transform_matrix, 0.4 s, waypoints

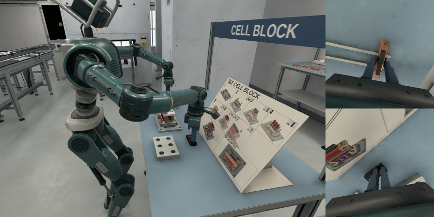R 464 -321 34, 0 0 -100, -44 -90 0, 8. L 473 278 29, 0 0 -100, 1 100 0, 28. Base. Camera 208 -950 484, 16 89 -42, 98 -18 -1
right matrix: 0.899 -0.439 0.005 0.464 -0.439 -0.899 0.001 -0.321 0.004 -0.003 -1.000 0.034; gripper: 0.008
left matrix: -1.000 0.006 0.000 0.473 0.006 1.000 -0.002 0.278 0.000 -0.002 -1.000 0.029; gripper: 0.028
base: 0.000 0.000 0.000

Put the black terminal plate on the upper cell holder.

right matrix: 0.898 -0.439 0.004 0.464 -0.439 -0.898 0.001 -0.321 0.003 -0.003 -1.000 0.034; gripper: 0.000
left gripper: 0.000
